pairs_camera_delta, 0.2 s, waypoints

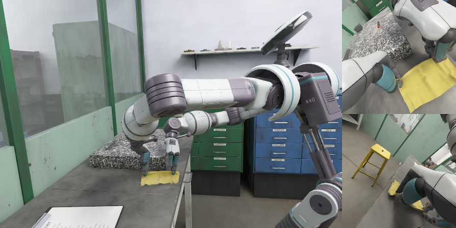R 9 293 1254, -7 100 0, -2 0 -100, 0, tips 21 47 154, 26 66 156, 9 56 79. L -134 302 1257, 5 100 2, -5 2 -100, 0, tips 22 -49 151, 25 -69 153, 9 -56 79. Camera 1401, -4 -98 -19

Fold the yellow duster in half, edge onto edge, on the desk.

R: position x=+1 y=+5 z=+6 rotation rx=+0.1 ry=+0.1 rz=-0.4 thumb thumb_x=+1 thumb_y=+14 thumb_z=-4 index index_x=+1 index_y=-15 index_z=-6 middle middle_x=+0 middle_y=+0 middle_z=+0 | L: position x=+1 y=+5 z=+6 rotation rx=+0.2 ry=+0.0 rz=+0.3 thumb thumb_x=+0 thumb_y=-6 thumb_z=-2 index index_x=+1 index_y=+5 index_z=-2 middle middle_x=+0 middle_y=+1 middle_z=+1
